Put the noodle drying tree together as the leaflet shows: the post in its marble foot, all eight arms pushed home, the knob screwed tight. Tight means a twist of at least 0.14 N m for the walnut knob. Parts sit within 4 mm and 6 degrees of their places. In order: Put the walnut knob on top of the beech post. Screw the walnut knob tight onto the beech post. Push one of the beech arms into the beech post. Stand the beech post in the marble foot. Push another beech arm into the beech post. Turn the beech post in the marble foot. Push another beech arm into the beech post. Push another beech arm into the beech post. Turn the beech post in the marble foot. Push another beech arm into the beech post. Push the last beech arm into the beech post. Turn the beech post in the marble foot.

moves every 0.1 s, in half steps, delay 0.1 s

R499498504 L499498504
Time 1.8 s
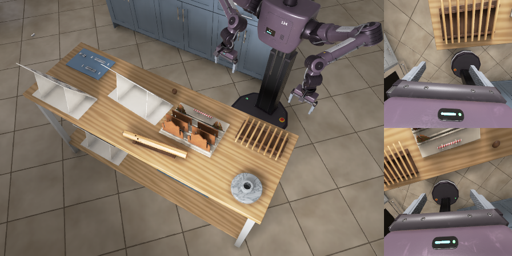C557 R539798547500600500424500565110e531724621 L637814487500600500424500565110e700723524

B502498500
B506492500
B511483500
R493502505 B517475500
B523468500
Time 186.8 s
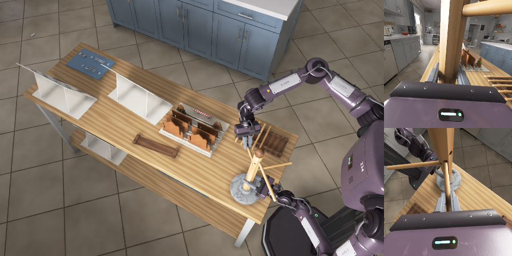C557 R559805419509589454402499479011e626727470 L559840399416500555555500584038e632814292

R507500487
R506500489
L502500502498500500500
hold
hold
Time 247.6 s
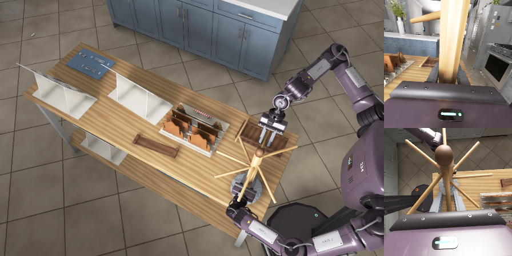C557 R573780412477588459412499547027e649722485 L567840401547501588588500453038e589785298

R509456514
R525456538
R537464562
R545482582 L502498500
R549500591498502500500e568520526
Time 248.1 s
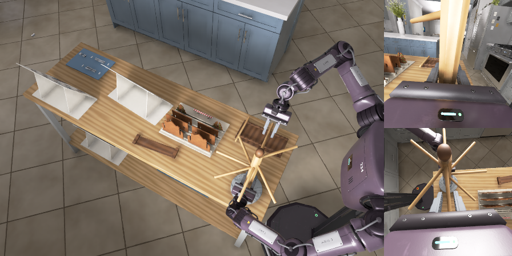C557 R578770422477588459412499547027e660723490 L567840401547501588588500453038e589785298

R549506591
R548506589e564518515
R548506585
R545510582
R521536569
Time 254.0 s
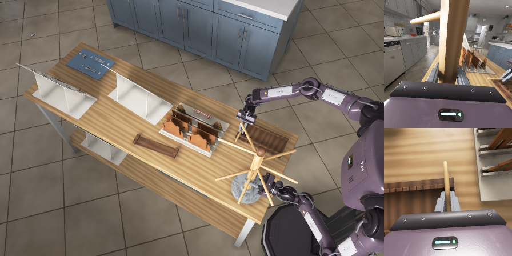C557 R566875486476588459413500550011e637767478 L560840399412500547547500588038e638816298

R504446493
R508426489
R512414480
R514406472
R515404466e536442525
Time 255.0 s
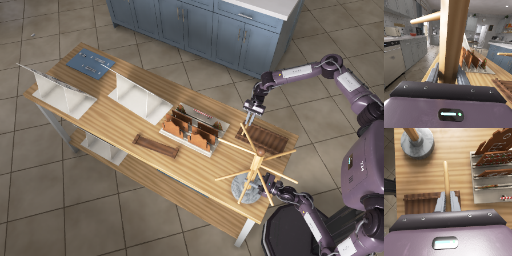C557 R570832473477588459413500549011e658741493 L560840399412500547547500588038e636816298

R516416442500498500500
R519426434
R524436429
R527440426
R527440424500498500500
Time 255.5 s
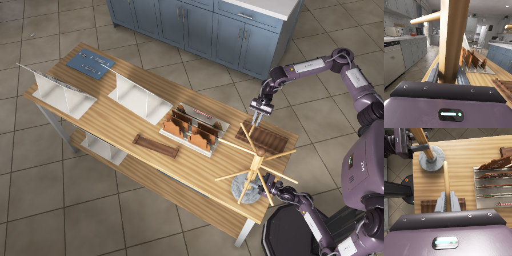C557 R575812456477588459413499549011e665736494 L560840399412500547547500588038e637815298

R527438426
R527436426500498498500
R527438426
R523442423500498500500e489476494
R510458420
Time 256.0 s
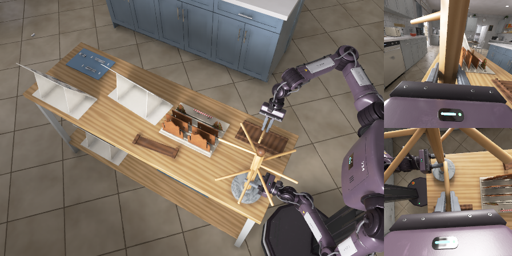C557 R582795436478589460412499548011e666731494 L560840399412500547547500588038e637816298

R493476423
R486490438498498500500
R486498458
R492500478 L501498496498500500500
hold
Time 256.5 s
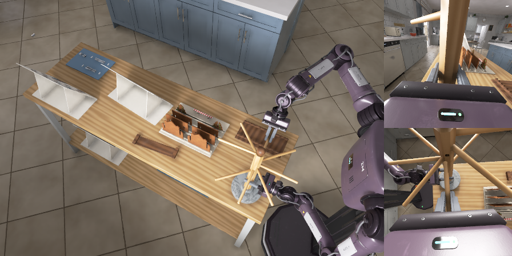C557 R580791420478589459412500547011e657728491 L560840399412500547547500588038e636816298

hold
hold
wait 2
R501500496
hold
hold
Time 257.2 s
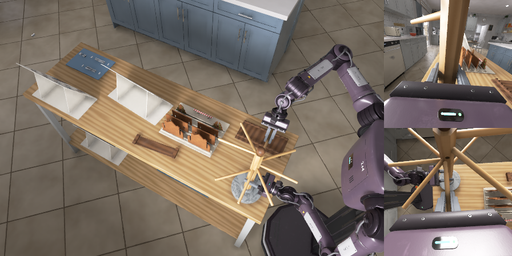C557 R579791420478588459412500547011e657729491 L560840399412500547547500588038e636816298

hold
R495496497
R489494496
R493496495
R499498496
hold
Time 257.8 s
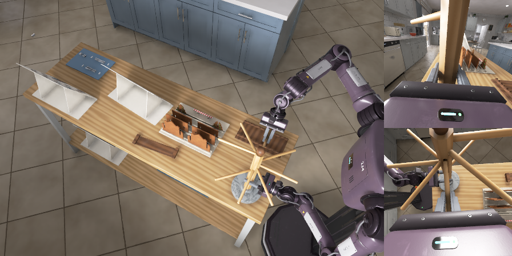C557 R577790420478588459412500547011e655728490 L560840399412500547547500588038e636816298

hold
R501498496
R499498494
R498498491
R496498487
R497498485
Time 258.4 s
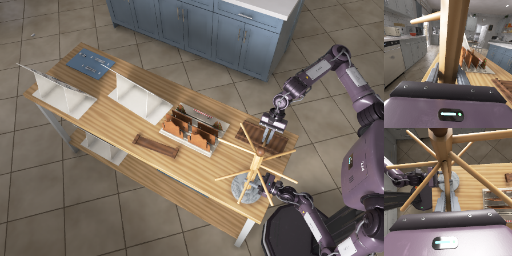C557 R577790419478588459412500547011e654728489 L560840399412500547547500588038e636816298

R496498487
R498498491 L503498496
hold
hold
R498498489
R494498480e482490488
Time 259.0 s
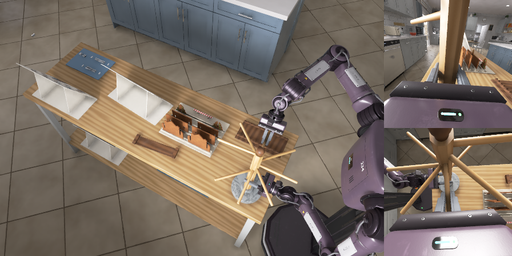C557 R576790417478588459411500546011e652728489 L560840399412500547547500588038e636816298

R491498476
R492498480
R493500484
R496498487
R498498489
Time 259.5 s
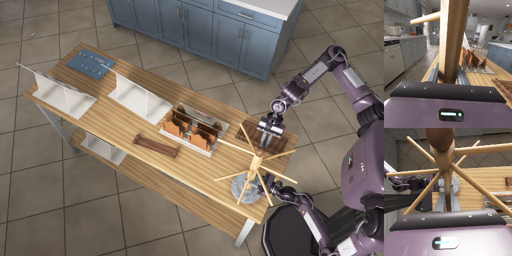C557 R573790413478588459411500546011e648726486 L560840399412501547547500588038e636816298

R500498490
hold
R501498494
R501498496
hold
hold
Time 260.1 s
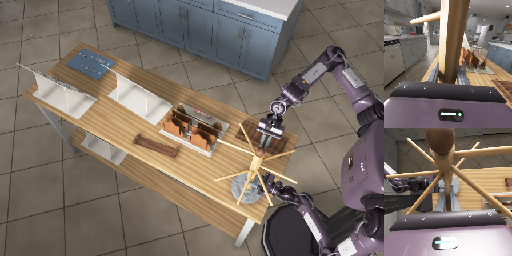C557 R573790412478589459411500547011e647726486 L560840399412500547547499588038e636816298

R499498494
R496498491
hold
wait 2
R500498500
R503498505500502500516
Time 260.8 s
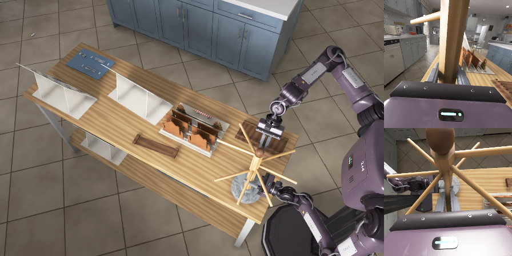C557 R572790412479589459411500546011e647726486 L559840399412501547547499588038e636816298

hold
hold
hold
hold
hold
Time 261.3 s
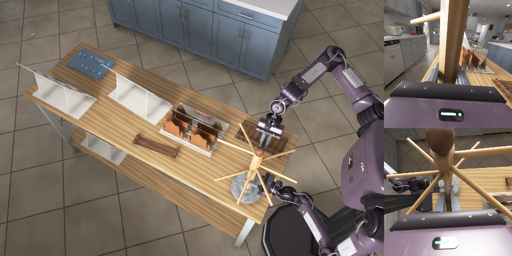C557 R572790412478589459412500547026e647726486 L560840399412500547547500588038e637816298

R504494499
R506474501
R510452510502500500505
R524448533
R538456556500500500508
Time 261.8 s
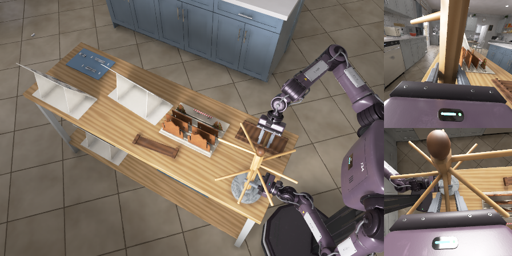C557 R574783415478589460412500547032e652724488 L560840399412500547547500588038e637816298

R542472574
R544488584500500500508e567510522
R546496587
R546496585500498500518
R540502585
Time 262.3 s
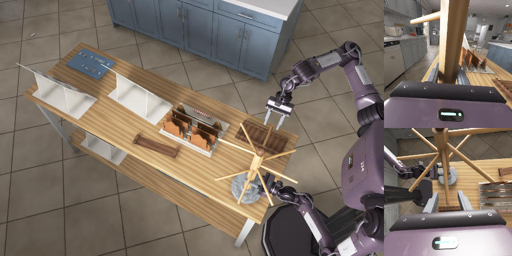C557 R586778438477588459412499547055e672729494 L560840399412500547547500588038e636816298

R533506590502500498524
R530508594e540506502
R531506592500500498522e536498501
R528502585500500500500e529494500
R524504576502500500510e521482496
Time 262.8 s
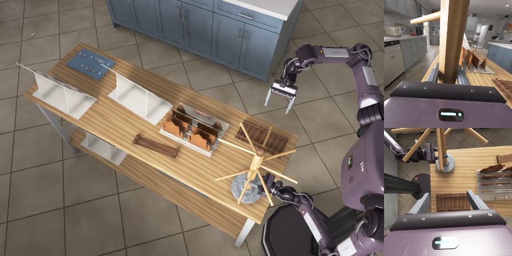C557 R595780464478588458412500547102e684731495 L560840399412500547547500588038e636816298

R517502558e511478494
R511500539
R505500517e498486498
R504500503
hold
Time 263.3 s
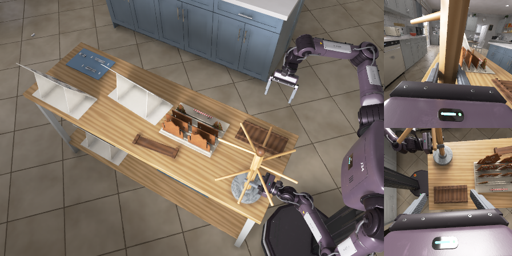C557 R598781476478588459412500547110e686728494 L560840399412500547547500588038e636816298

hold
L503500496498500500532
hold
hold
hold
hold
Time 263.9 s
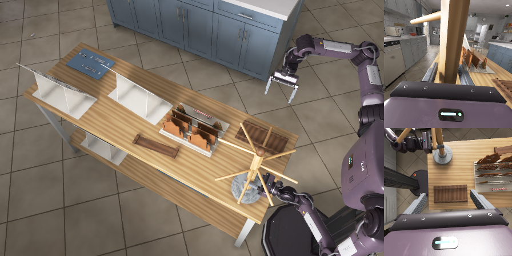C557 R598781476478589459412500547110e686728494 L560840399412500547547501588065e636816297

hold
L505498497
L521498486
L544498472
L569500461
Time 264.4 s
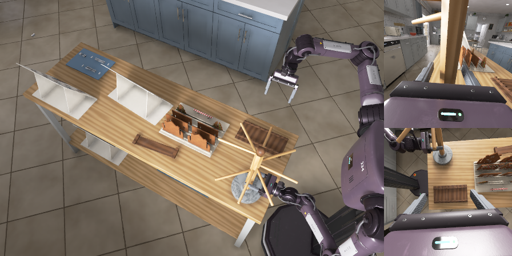C557 R598781476478589459412500547110e686728494 L565840396412501547547501588070e639816294

L583504449502502500512
L580504434502510502500
L570502424500516502525
L563500421500518500500e496452407
L556498421502520500514
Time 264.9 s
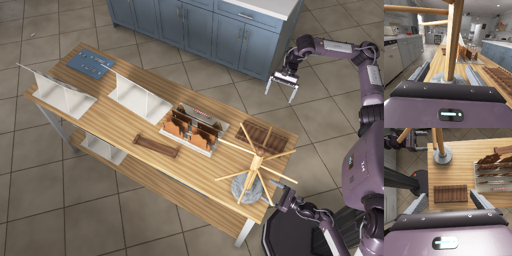C557 R598781476478589459412499547110e686728494 L585841378417501556556501583095e644807273

L552496425502520500500
L550494432502516500505
L541496447502512502500
L528496463500510502500
L514496480
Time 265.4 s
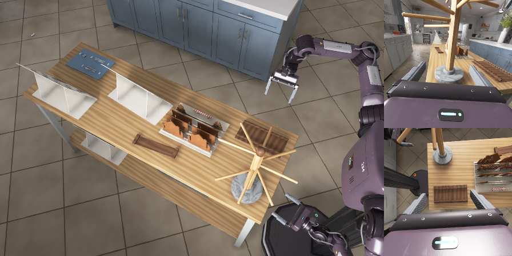C557 R598781476478589459412500547110e686728494 L597840362426501567567501574110e643794257

hold
hold
hold
hold
hold
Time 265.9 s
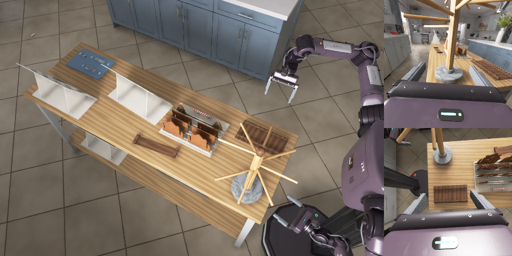C557 R598781476478589459412500547110e686728494 L597840361426501568568501574110e643793256

hold
hold
hold
hold
hold
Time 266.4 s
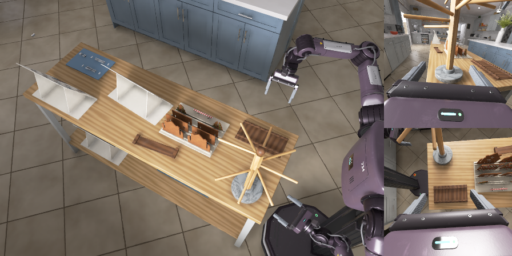C557 R598781476478589459412500547110e686728494 L597840361426501568568501574110e643793256

done
